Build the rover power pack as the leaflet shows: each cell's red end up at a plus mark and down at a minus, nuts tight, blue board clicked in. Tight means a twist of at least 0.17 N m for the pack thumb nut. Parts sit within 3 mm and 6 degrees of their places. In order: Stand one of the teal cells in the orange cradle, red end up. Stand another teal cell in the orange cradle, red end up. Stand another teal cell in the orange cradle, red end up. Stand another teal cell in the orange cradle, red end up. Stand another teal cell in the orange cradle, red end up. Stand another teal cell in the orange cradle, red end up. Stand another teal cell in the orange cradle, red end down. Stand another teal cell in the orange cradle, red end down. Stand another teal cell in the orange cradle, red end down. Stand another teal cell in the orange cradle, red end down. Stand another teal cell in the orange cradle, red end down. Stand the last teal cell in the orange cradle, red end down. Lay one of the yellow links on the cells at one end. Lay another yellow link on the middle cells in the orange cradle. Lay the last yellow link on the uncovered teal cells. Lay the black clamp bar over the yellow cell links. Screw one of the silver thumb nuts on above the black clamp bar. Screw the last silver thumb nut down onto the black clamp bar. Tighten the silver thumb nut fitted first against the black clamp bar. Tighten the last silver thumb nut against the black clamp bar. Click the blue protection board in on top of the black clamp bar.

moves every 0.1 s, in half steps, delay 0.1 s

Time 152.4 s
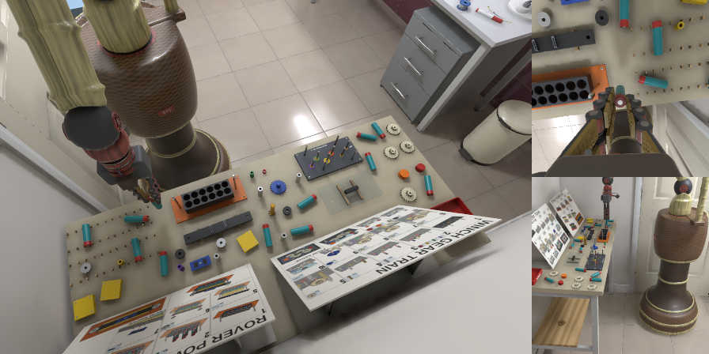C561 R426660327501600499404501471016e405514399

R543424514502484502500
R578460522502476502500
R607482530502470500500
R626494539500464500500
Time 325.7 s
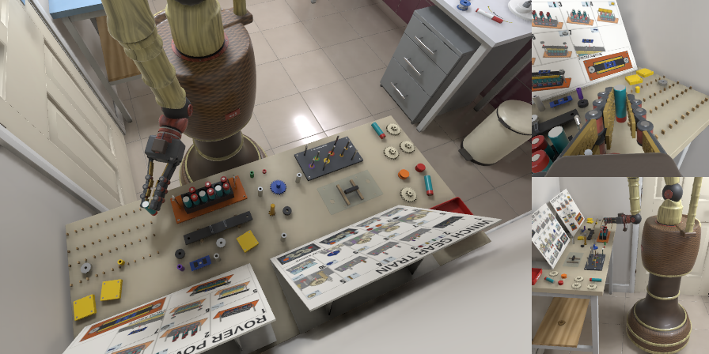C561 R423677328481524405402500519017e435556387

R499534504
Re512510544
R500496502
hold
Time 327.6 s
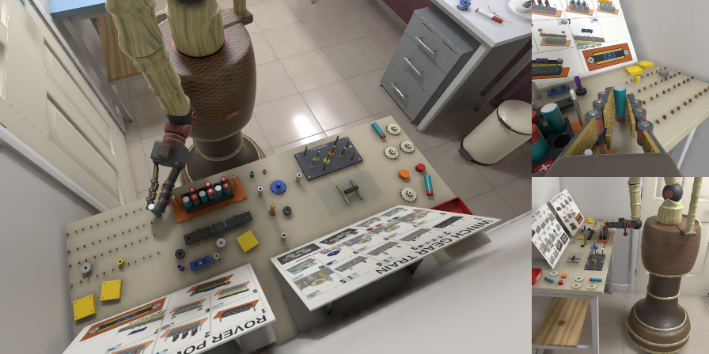C561 R423682328482524405402500519017e435561390

R500504502
R500506502
R502506502
R502506502
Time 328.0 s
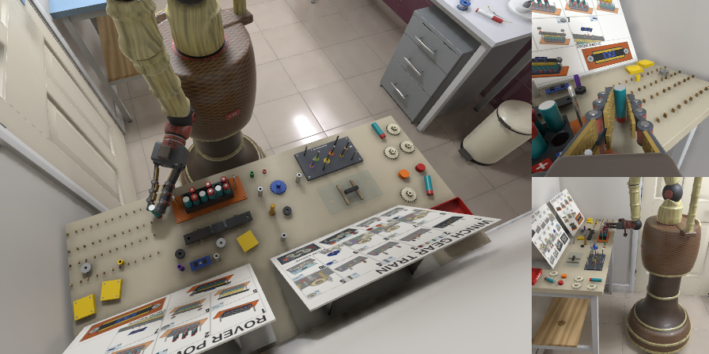C561 R423684328482524405402500519017e435562390

R500496502
hold
R500496502
hold
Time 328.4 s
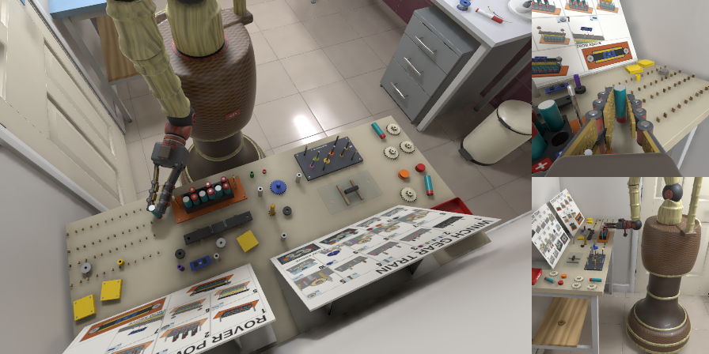C561 R423684328482524405402500519017e435562389

R501496504
hold
R502496502500500500514
hold
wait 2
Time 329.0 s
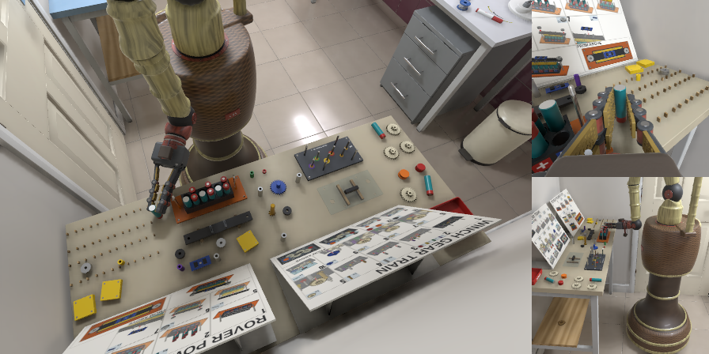C561 R423684328482524405402500519018e435562389

hold
hold
hold
R500492502512500498500
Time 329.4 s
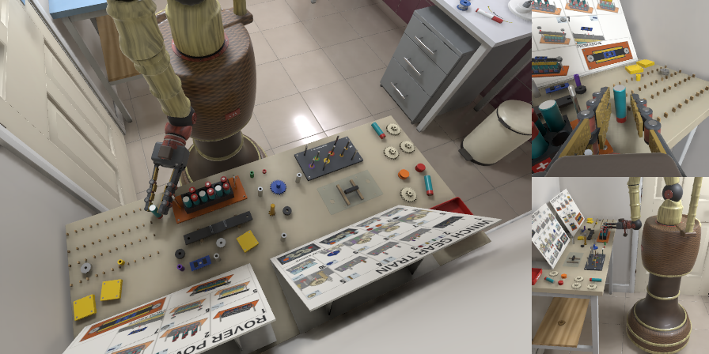C561 R423684328482524405402500519031e435562389

R500486502527500495500
R500478502539500493500
R502480502547500492500
R502478498556500491500
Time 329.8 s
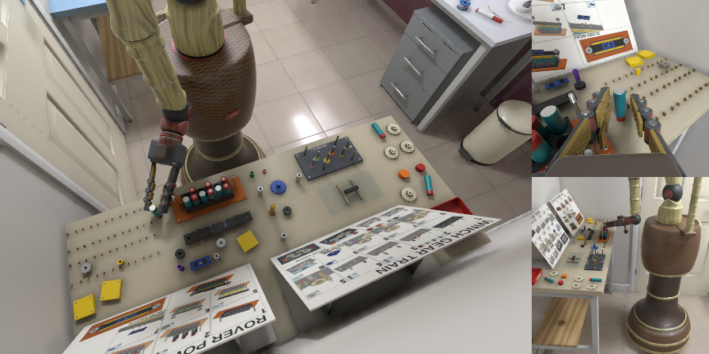C561 R423682328483540410402500519031e436550393

R500480498560498490500
R499480496564500488500
R499482496564500488500
R501484496548500490500
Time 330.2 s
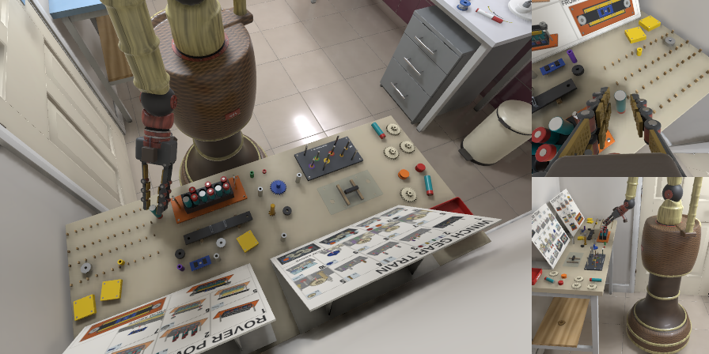C561 R423678327488577438402499518031e437523401

R500490500529500494500
R500496502517500496500
R500494500512500498500
R500494500512500498500
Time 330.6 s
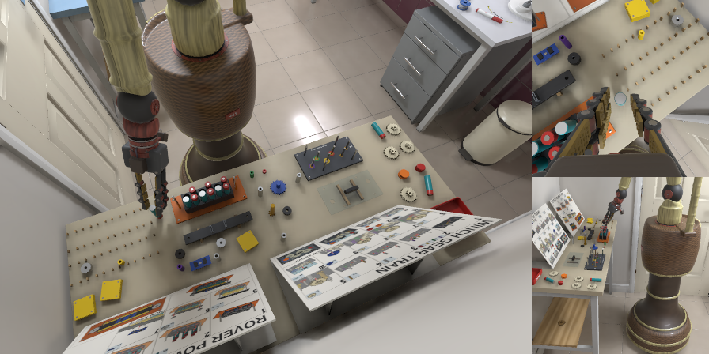C561 R424677326491589455402500518031e437520401

R500494498514500498500
R498494498514500498500
R498492498512500498500
R500494500512500498500
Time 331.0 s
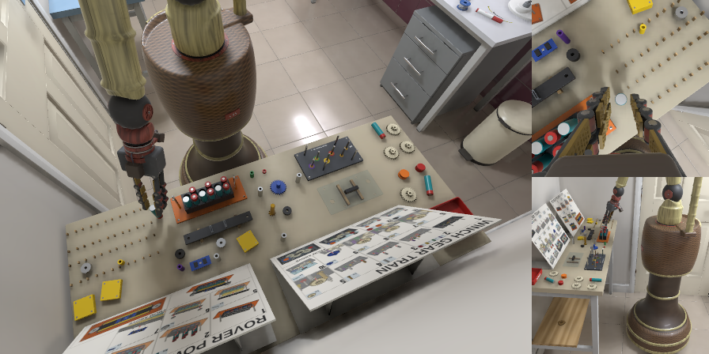C561 R424677326493593463402500518031e437519399

R502492498512500498500
R500494500512500498500
R498498502512502498500
R496500503512502500500
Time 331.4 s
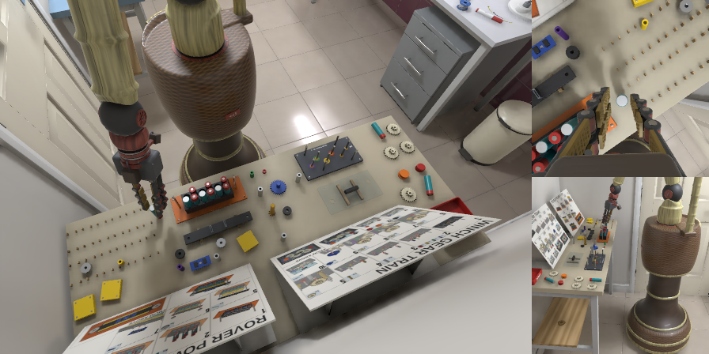C561 R424676325495596472402500518031e436518396

R497500504512500500500
R500496500510500497500
R500496500512500498500
R500496500512500498500
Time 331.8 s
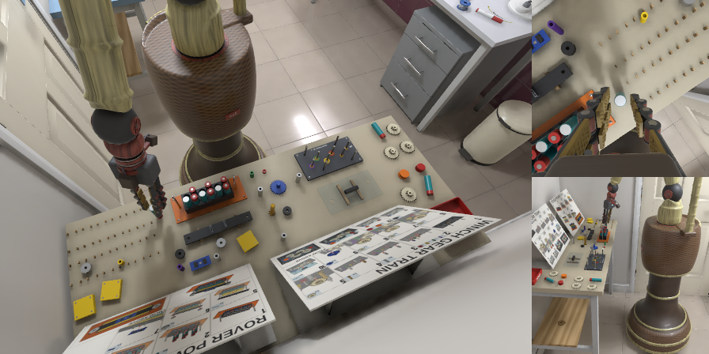C561 R423676325496598480402500518031e436519393

R500496498516500498500
R500498498525500495500
R500498498525500495500
R498496498515500496500
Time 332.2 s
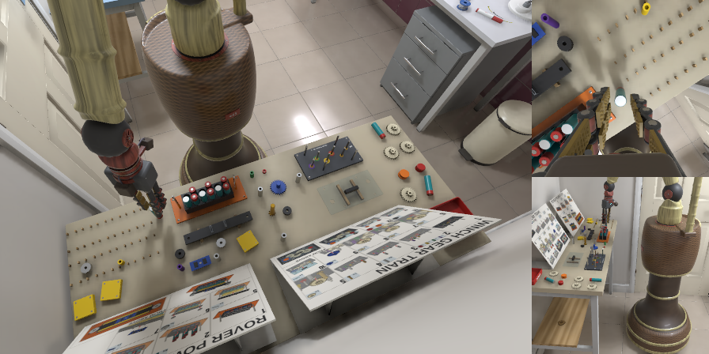C561 R423676325498600493402499518031e435521388

hold
R501496506500500500500
R501496506
hold
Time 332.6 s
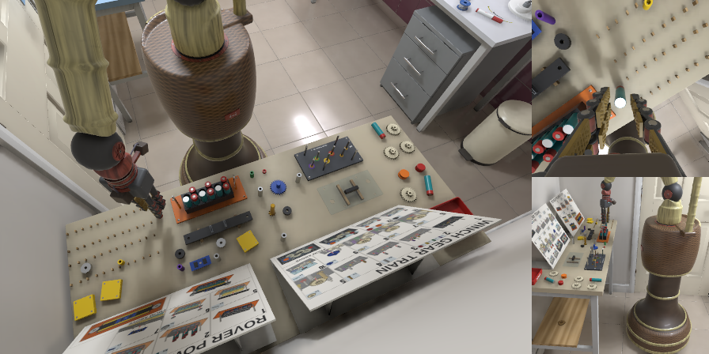C561 R423677324500600500402500518031e435522386

hold
R501498504
R501498504500500500469
hold
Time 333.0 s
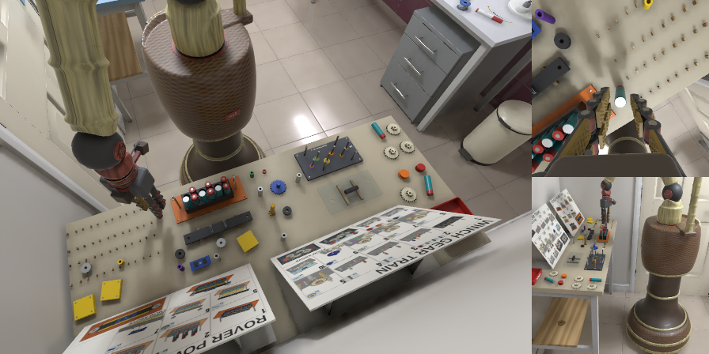C561 R423677324500600500402500518031e435522386

hold
hold
hold
hold
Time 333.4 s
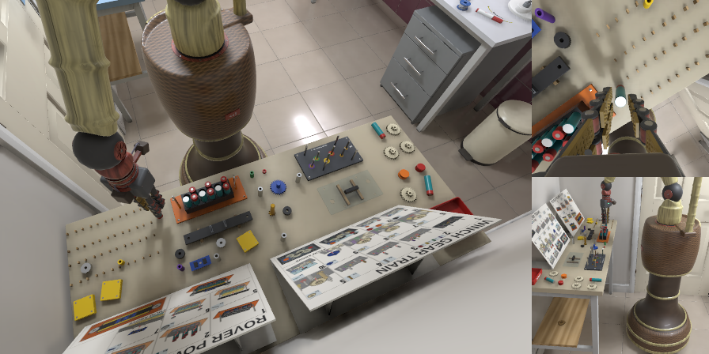C561 R423677324500600500402500518018e435522386

hold
hold
R501484504
R501460504
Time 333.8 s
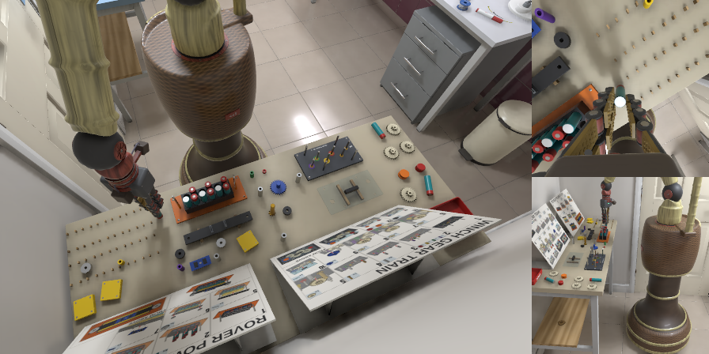C561 R423677324500600500402500518016e435522387

R502426502500498500500
R502396502500494500500
R509388507500490500500
R524406513500488500500
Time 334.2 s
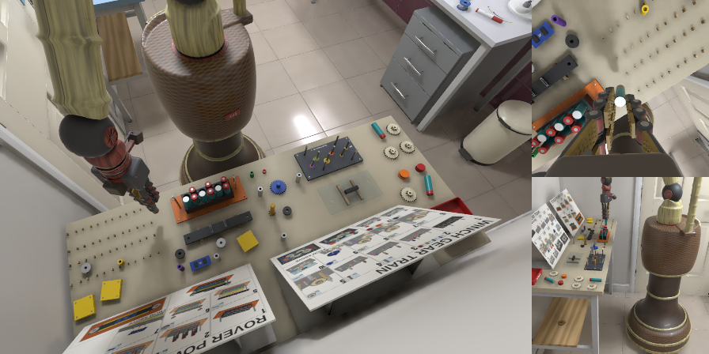C561 R424661324500600499401500515016e437512397

R549438525502480500500
R580468539502472500500
R604488550502464500500
R617496558500458500500
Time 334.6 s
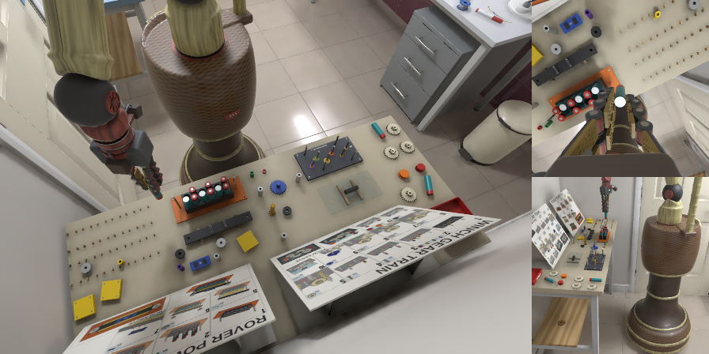C561 R433650329499600500400499502016e442507404

R617500558500456498500
R606504554501460496500
R585522543503468496500
R555548527502478498500
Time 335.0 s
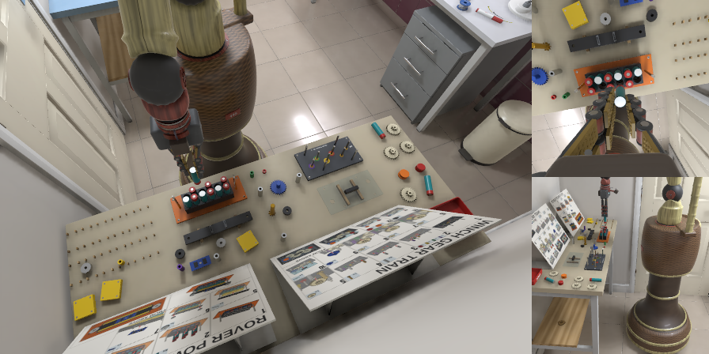C561 R457650340499600499404498473016e451504412

R530568516500486498500
R511570506
R502552502
R498524502
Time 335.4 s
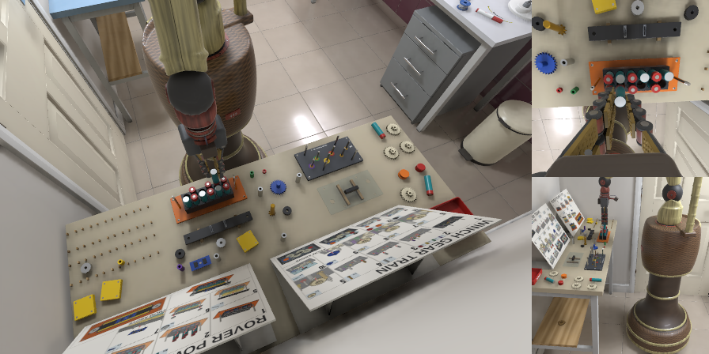C561 R465663344499600500407499462016e455509406

hold
R499496504
hold
R500498502
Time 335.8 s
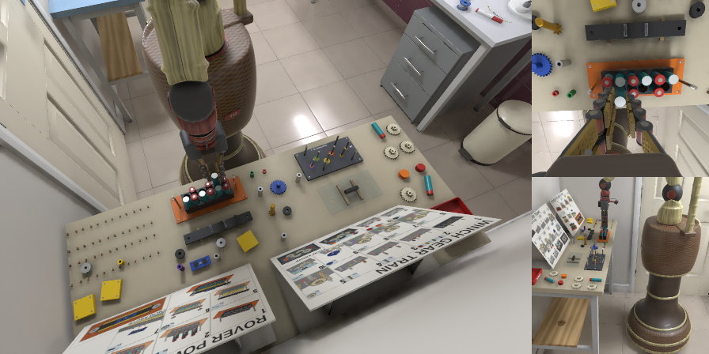C561 R465666344500600500407500462016e455510403

R500500502
R499504504
R499506504
R499508504
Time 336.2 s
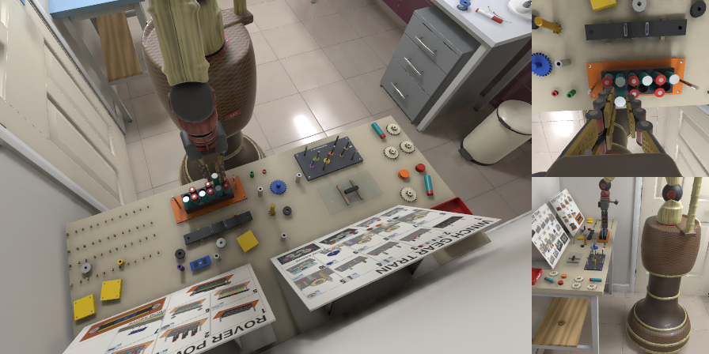C561 R465667344500600500407500462016e456511403

R500508502
R500510502
R500510502
R500508502
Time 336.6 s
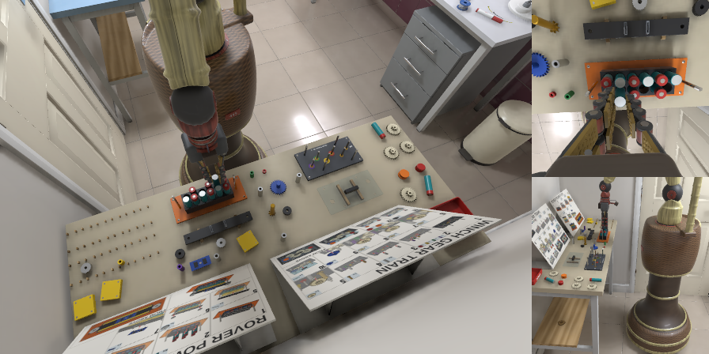C561 R465669344499600500407499462016e456512401

R499508504
R499506504500500500510
R500502502500500500506
hold
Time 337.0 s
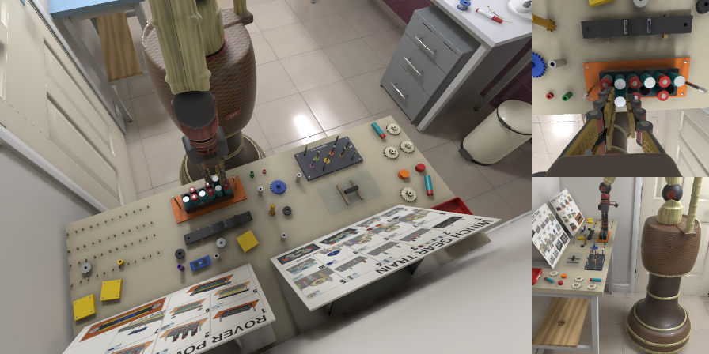C561 R465672344499600500407499462016e456513400

hold
hold
hold
hold
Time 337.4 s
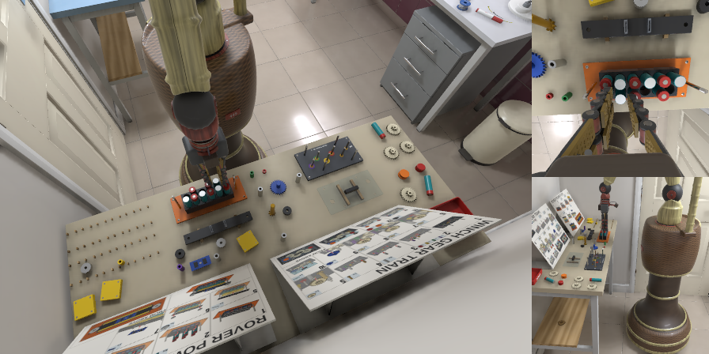C561 R465672344499600500407499462023e456513400

hold
hold
R503472504500498500500
R511450508500492500505
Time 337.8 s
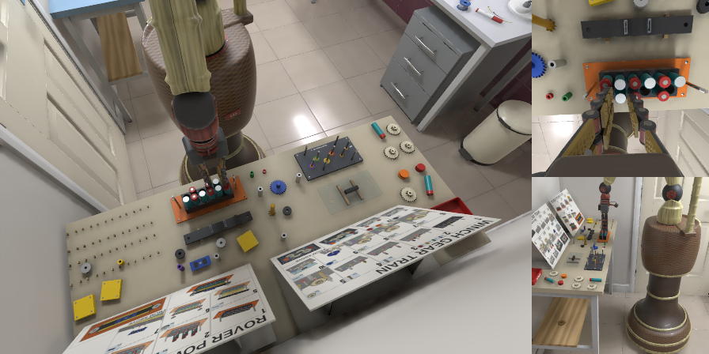C561 R465671344499600500407500462023e456513401

R536444519498478500500
R564458533498464502500
R593476542497446504500
R609490549497432504500
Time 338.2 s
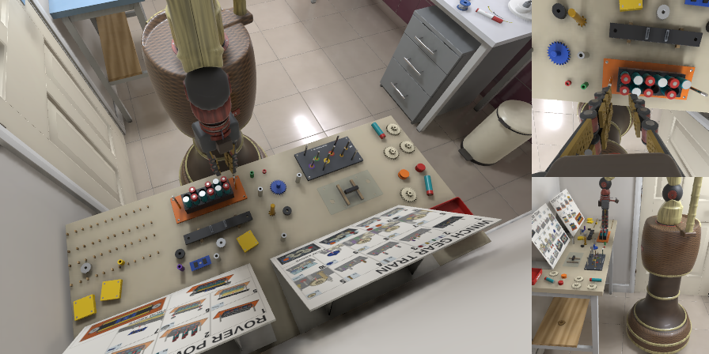C561 R474662348499600498416498445028e458508408

R612498553498424502500
R612496551498422502500
R608498551498420502500
R606498550497420504500
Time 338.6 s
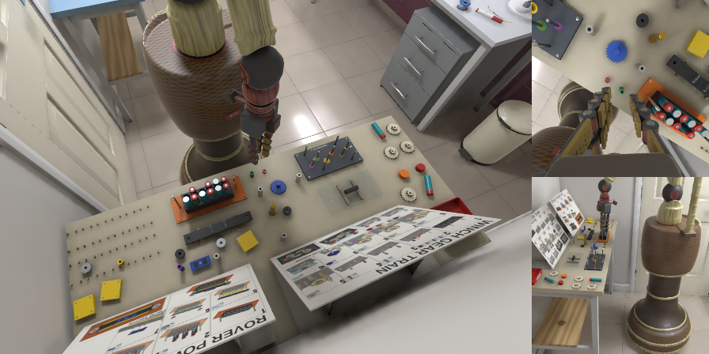C561 R498662359497600495456494410028e468507415

R607498548497418504500
R607498546496418503500
R605498546496418501500
R603498548497416504500
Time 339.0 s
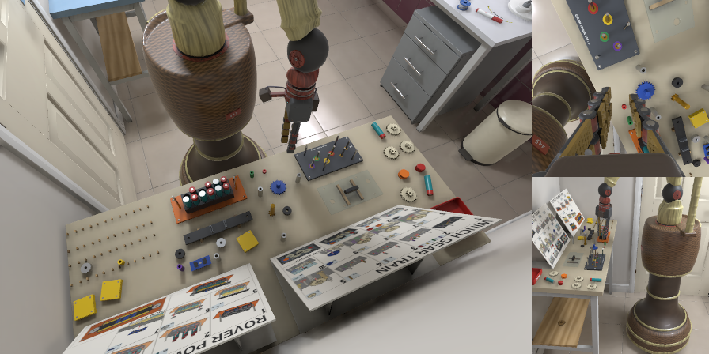C561 R520662369497599490514490401028e479507420

R603496548497416506500
R607498546495418505500
R607498546496420503500
R609498549495420505500
